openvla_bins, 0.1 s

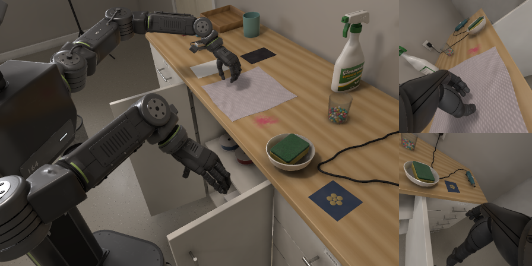R 15 102 732, 12 76 64, 93 14 -34, 81, tips 13 -10 103, 18 89 104, 3 90 105, -11 90 102, -24 88 86. L 105 -202 1211, 13 77 63, -78 -31 54, 26, tips 13 -20 105, 17 -59 105, 4 -59 105, -10 -59 102, -23 -61 92. Camera 1562, -13 -76 -64

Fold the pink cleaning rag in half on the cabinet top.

128 128 128 128 128 128 255 128 128 128 128 128 128 128 128 128 128 128 128 128 128 128 132 124 131 126 118 119 80 128 128 128 128 128 128 128 128 128 128 128 128 128 128 128
